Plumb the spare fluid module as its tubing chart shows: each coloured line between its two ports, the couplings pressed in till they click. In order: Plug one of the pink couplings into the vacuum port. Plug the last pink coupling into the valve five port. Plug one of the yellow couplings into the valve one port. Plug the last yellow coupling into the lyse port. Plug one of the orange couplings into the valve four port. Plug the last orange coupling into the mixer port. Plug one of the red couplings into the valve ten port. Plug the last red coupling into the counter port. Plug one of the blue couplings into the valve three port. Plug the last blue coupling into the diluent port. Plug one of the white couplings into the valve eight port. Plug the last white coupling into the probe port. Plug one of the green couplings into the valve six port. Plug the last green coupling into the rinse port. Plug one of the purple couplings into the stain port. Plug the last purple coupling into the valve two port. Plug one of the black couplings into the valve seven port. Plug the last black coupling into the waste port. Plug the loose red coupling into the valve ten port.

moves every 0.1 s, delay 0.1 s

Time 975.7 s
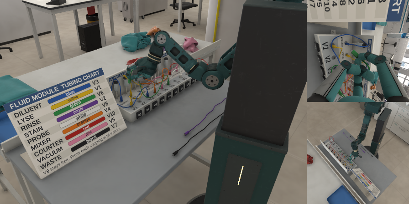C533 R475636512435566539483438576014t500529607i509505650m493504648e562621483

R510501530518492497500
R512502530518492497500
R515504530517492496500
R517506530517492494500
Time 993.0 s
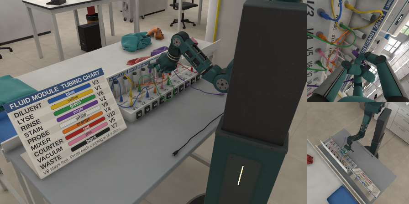C533 R499640545437553557467415541014t500530605i509505650m494504649e577628486

R495530514504497493500
R497541509502499496500
R498539505
R499530504
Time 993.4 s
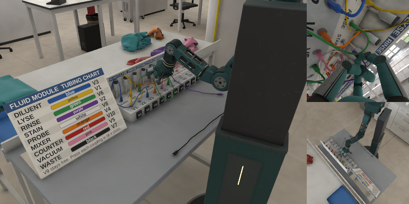C533 R496653551440555558457417535014t500529605i509505650m494504649e576626488

R499520502
R499512501
R500506500
hold
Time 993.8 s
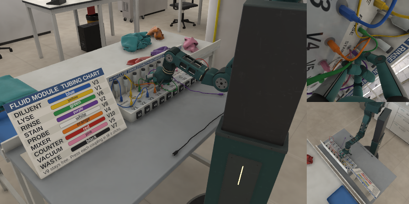C533 R496661552440555558458417535014t500530605i509505650m494504649e577627488

R500500500
hold
R499500501
R496504502502499499500
R492507504503499498500
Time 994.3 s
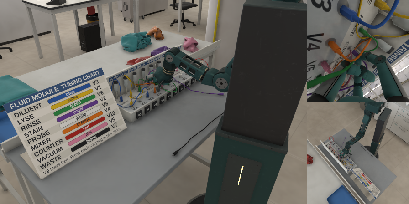C533 R496661552440555558458417535014t500530605i509505650m494504649e577627488

R492507506
R495505508
R502503509
R507501510
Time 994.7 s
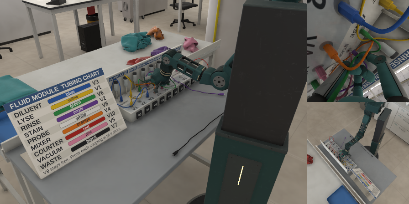C533 R493664554440555559456416533014t500530605i509505650m494504649e574626489

R510500510
R510499509501500500500
R507500507
R504501504
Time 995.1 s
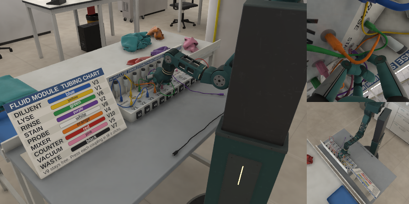C533 R496664558440554559456416532014t500530605i509505650m494504649e576626490

R498500496
R494499489
R494500487
R496500490
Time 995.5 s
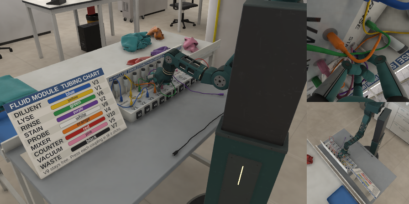C533 R496664557440554559456416532014t500529605i509505650m494504649e576626490

hold
R500500498
hold
hold
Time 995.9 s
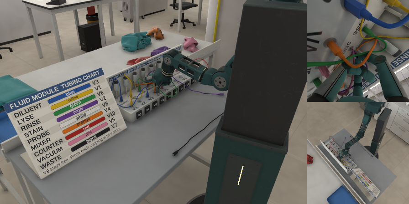C533 R495664555440554559456416532014t500530605i508505650m494504649e576626489

hold
R500494501
R501489502
R502485499
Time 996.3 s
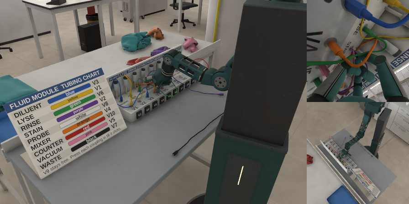C533 R495663555440554559456416532014t500530605i508505650m494504649e576626489

R505486495
R508490490
R510497487
R510505488
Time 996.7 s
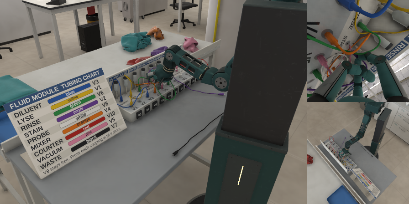C533 R497658553440554559456416532014t500530605i508505650m494504649e577627488

R509512492
R507514498
R505513502
R502508502
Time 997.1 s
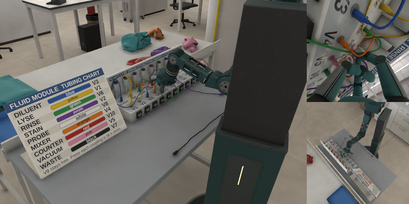C533 R501662549440554559456416532014t500530605i508505650m494504649e581630484

hold
hold
hold
R500489500
